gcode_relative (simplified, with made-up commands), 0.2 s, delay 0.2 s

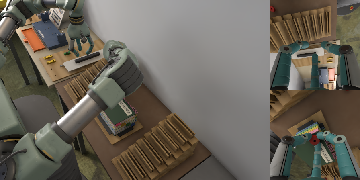R 501 51 108, 0 0 -100, 50 -86 0, 19, tips 0 -18 145, 15 4 144, -11 15 145. L 447 256 234, 0 0 -100, -94 -33 0, 36, tips 0 26 146, 23 -13 146, -22 -13 147. Base. Camera 136 -542 870, 43 53 -73, 81 -58 5

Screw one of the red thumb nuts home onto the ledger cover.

T1 G91 G1 X0.3 Y-0.3 Z0.5 A-0.2 B-0.1 C-0.3 S2.5
T1 M100 (thumb) 1.0 1.7 0.2
T1 M100 (index) 2.6 0.8 2.2
T1 M100 (middle) -0.8 -1.8 -1.1
T2 G91 G1 X-0.1 Y-0.3 Z0.1
